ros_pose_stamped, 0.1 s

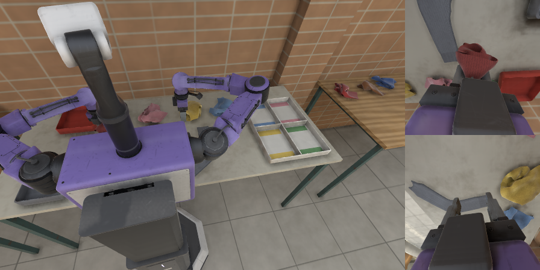R 436 -202 974, 0 0 -100, 100 -9 0, 60. L 449 193 942, 0 0 -100, 31 95 0, 29. Base. Camera -293 -111 1667, 63 -18 -76, -24 -97 3
right_pose: {position: {x: 0.4358, y: -0.2022, z: 0.9744}, orientation: {x: -0.738, y: -0.675, z: 0.000, w: 0.003}}
right_gripper: {position: 0.0603}
left_pose: {position: {x: 0.4490, y: 0.1933, z: 0.9415}, orientation: {x: 0.158, y: 0.987, z: -0.001, w: 0.003}}
left_gripper: {position: 0.0292}
base: {forward: 0.0000, left: 0.0000, turn_left: 0.000}

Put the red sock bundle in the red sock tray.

right_pose: {position: {x: 0.4355, y: -0.2017, z: 0.9747}, orientation: {x: -0.738, y: -0.675, z: 0.000, w: 0.002}}
left_pose: {position: {x: 0.4823, y: 0.2295, z: 0.9414}, orientation: {x: 0.133, y: 0.991, z: 0.003, w: 0.014}}
left_gripper: {position: 0.0283}
base: {forward: 0.0002, left: 0.0000, turn_left: 0.000}
